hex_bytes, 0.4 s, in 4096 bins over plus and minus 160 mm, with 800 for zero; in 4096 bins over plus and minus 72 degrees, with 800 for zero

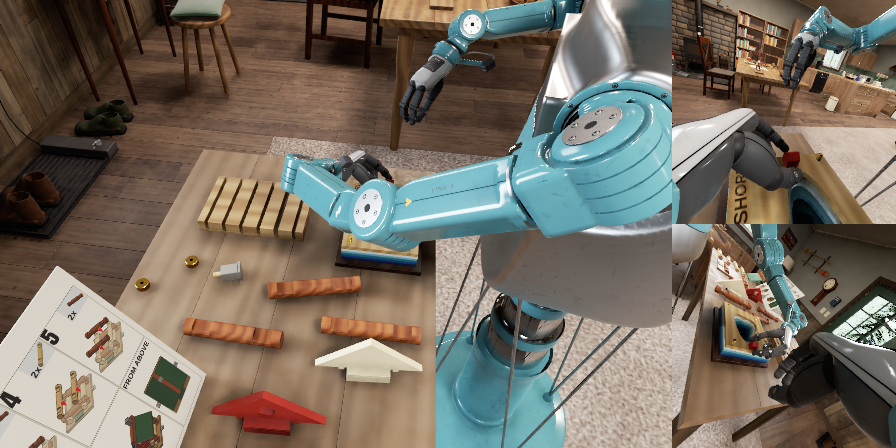R 186 605 925, -21 96 -18, -72 -28 -63, 12, tips 16 33 125, 21 60 126, 4 60 125. L 116 683 785, 82 56 -10, -13 2 -99, 18, tips 16 -24 125, 15 -69 126, 6 -43 74. Base. Camera 748, 0 72 69, 100 -1 0

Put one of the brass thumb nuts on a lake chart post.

800800800800800800E218008008008008008008008008009797FB656800800800B997F48518008027B1800800800800800800800
